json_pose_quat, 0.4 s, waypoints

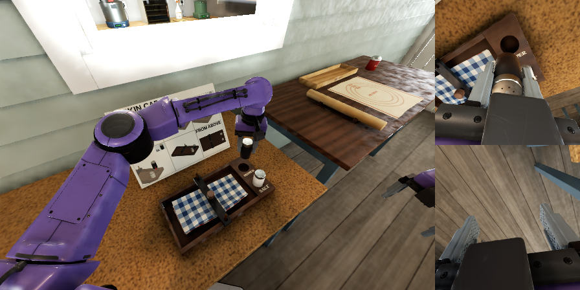R 401 -452 140, 0 1 -100, 91 41 1, 94. L 559 -21 148, -1 1 -100, 5 -100 -1, 40. Base. Camera 131 11 574, 70 12 -70, 17 -99 0
{"right": {"position": [0.401, -0.452, 0.140], "rotation": [0.000, -0.541, -0.841, -0.004], "gripper": 0.094}, "left": {"position": [0.559, -0.021, 0.148], "rotation": [0.003, -1.000, -0.023, 0.006], "gripper": 0.040}, "base": [0.000, 0.000, 0.000]}

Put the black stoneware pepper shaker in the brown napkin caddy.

{"right": {"position": [0.401, -0.450, 0.141]}, "left": {"position": [0.564, -0.026, 0.098], "rotation": [0.000, -1.000, -0.024, 0.000], "gripper": 0.000}}
